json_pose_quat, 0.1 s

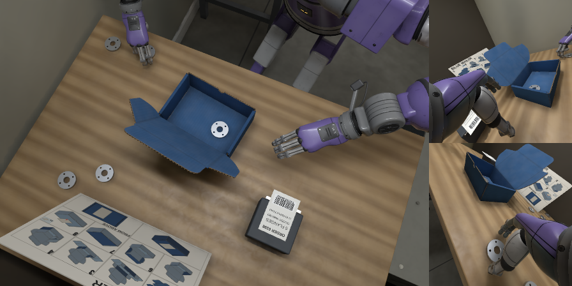R 380 -353 823, 1 1 -100, 71 71 1, 72, tips 15 3 124, 24 90 125, 7 91 126, -10 40 66. L 397 201 965, 12 -29 -95, -84 49 -25, 89, tips 15 5 124, 21 -99 125, 4 -99 125, -13 -99 122. Base. Camera 724 207 1792, -23 -19 -96, -61 79 -1
{"right": {"position": [0.380, -0.353, 0.823], "rotation": [0.001, 0.382, 0.924, 0.006], "gripper": 0.072, "thumb": [0.015, 0.003, 0.124], "index": [0.024, 0.090, 0.125], "middle": [0.007, 0.091, 0.126], "ring": [-0.010, 0.040, 0.066]}, "left": {"position": [0.397, 0.201, 0.965], "rotation": [0.018, 0.481, -0.863, 0.156], "gripper": 0.089, "thumb": [0.015, 0.005, 0.124], "index": [0.021, -0.099, 0.125], "middle": [0.004, -0.099, 0.125], "ring": [-0.013, -0.099, 0.122]}, "base": [0.000, 0.000, 0.000]}

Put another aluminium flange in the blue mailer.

{"right": {"position": [0.380, -0.354, 0.822], "index": [0.023, 0.090, 0.125], "middle": [0.007, 0.090, 0.126]}, "left": {"index": [0.021, -0.098, 0.125], "ring": [-0.013, -0.100, 0.122]}}
